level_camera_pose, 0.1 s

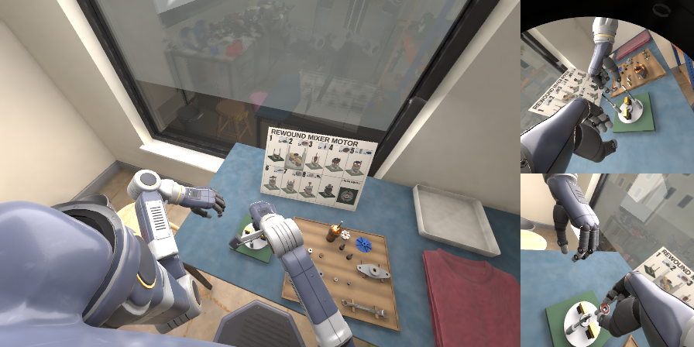R -16 616 288, -11 99 9, -28 -12 95, 9, tips 15 29 124, 15 61 126, 7 44 65, -10 42 57, -22 41 52. L -159 611 319, 20 98 3, -97 21 -13, 19, tips 15 -30 125, 21 -64 125, 4 -65 126, -12 -65 122, -28 -67 109. Base. Camera 765, 0 77 63, 100 0 0
R496654322489599509472488595009t500500500i500500500m500500500r500500500l500500500 L460653330520598503403521487019t500500500i500500500m500500500r500500500l500500500 B500500500

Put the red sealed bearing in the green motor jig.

R496659322489599510473488595000t501508498i501493498r500499500 L461653330520598503403521487019m500500501
